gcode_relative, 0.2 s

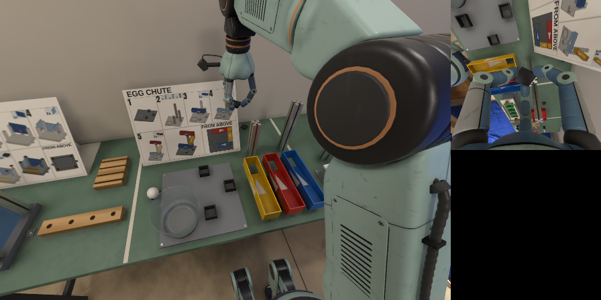R 508 68 281, 1 -1 -100, 76 -65 1, 29, tips 0 -22 146, 20 10 146, -21 10 146. Base. Head -12 48. Camera 60 194 574, 66 -14 -74, -21 -98 0

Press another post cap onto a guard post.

G91 G1 X-15.4 Y30.7 Z-1.3 A0.0 B-0.2 C4.4 S14.3
